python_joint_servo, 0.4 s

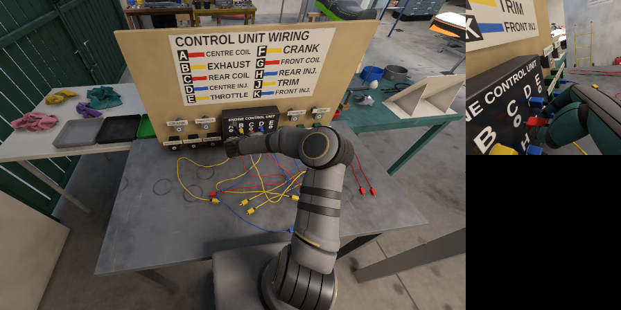R joints 30 50 52 105 61 -72 12, 618 -26 137, 82 0 -57, 0 -100 0, 2, tips 12 29 104, 13 51 105, 6 38 53. Torso joints 588. Base. Head -8 49. Camera 17 148 707, 65 -9 -75, -14 -99 0
arm.servo_j([0.530, 0.875, 0.901, 1.825, 1.059, -1.259, 0.212])
arm.gripper.move(0.002)
arm.move_thumb(0.012, 0.029, 0.104)
arm.move_index(0.013, 0.051, 0.105)
arm.move_middle(0.006, 0.038, 0.053)
torso.move(0.588)
base.move(0.000, 0.000, 0.000)
head.move(-0.141, 0.855)

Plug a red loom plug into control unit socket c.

arm.servo_j([0.494, 0.902, 0.902, 1.717, 1.145, -1.267, 0.090])
arm.gripper.move(0.000)
arm.move_thumb(0.016, 0.048, 0.097)
arm.move_index(0.017, 0.033, 0.098)
